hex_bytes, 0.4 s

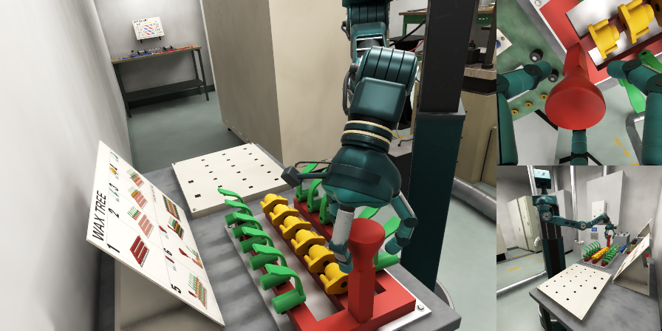R 123 340 383, 1 100 1, 64 -2 76, 71, tips 0 -44 152, 38 22 152, -38 22 152. Base. Camera 1369, -6 44 90, 99 13 0

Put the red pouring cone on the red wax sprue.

93A8FE6C478985A87E84A800800800800800800800800800800800800
